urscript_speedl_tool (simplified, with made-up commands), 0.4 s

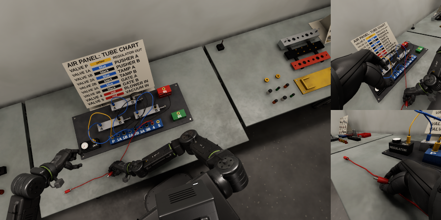R -301 1209 74, -54 70 -47, -68 -4 73, 0, tips 13 33 104, 13 54 106, 6 37 61, -8 34 55, -18 33 49. L -336 840 104, 42 91 -1, -1 0 -100, 14, tips 13 -21 104, 13 -58 105, 5 -37 62, -8 -34 56, -18 -33 50. Base. Camera 1220, -1 94 35, 100 1 0

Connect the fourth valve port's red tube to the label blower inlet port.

right: speedl(in_tool([-0.001, 0.000, 0.002, 0.00, -0.01, 0.00]), a=5)
right: rq_move(255)
right: set_thumb([0.002, 0.012, -0.006])
right: set_index([0.002, -0.011, -0.005])
right: set_middle([0.000, 0.000, -0.006])
right: set_ring([0.000, 0.000, -0.003])
right: set_little([0.002, 0.000, -0.002])
left: speedl(in_tool([0.000, 0.000, 0.000, 0.00, 0.00, 0.00]), a=5)
left: rq_move(211)
left: set_thumb([0.000, 0.000, 0.000])
left: set_index([0.000, 0.000, 0.000])
left: set_middle([0.000, 0.000, 0.000])
left: set_ring([0.000, 0.000, 0.000])
left: set_little([0.000, 0.000, 0.000])
set_base([0.000, 0.000, 0.000])
